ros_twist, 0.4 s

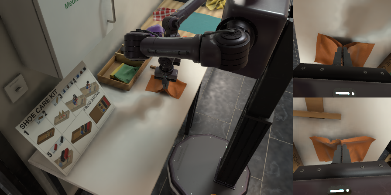R 369 -132 819, -3 15 -99, -98 -17 0, 2. L 349 -34 818, 2 -12 -99, 98 18 0, 3. Base. Camera 51 874 1781, 27 -61 -74, -91 -41 0

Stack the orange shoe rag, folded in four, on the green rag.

right_twist: {linear: {x: 0.000, y: 0.000, z: 0.022}, angular: {x: 0.00, y: 0.00, z: 0.00}}
right_gripper: {position: 0.003}
left_twist: {linear: {x: 0.002, y: 0.000, z: 0.021}, angular: {x: 0.01, y: -0.02, z: 0.00}}
left_gripper: {position: 0.004}
cmd_vel: {linear: {x: 0.000, y: 0.000}, angular: {z: 0.000}}
